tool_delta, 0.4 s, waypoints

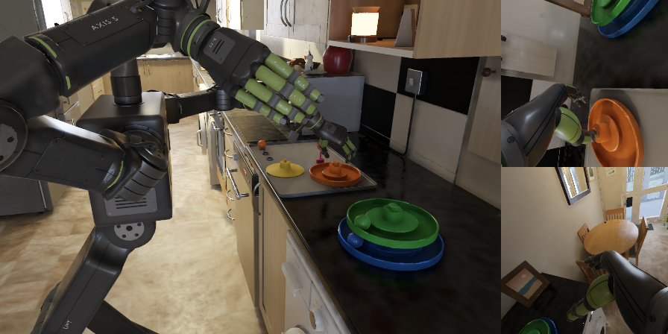R 62 97 527, 76 61 22, 28 0 -96, 96, tips 15 -12 123, 21 106 124, 4 106 125, -13 107 122, -28 104 102. L 285 428 1157, 29 87 41, -85 3 53, 58, tips 15 -11 124, 24 -83 126, 6 -83 125, -10 -40 66, -22 -39 60. Base. Camera 528, 0 37 93, 100 1 0

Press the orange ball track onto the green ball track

R500500500500500500500 L471524533499500499499t500500500i500500500m500500500r500500499l500500500 B500500500
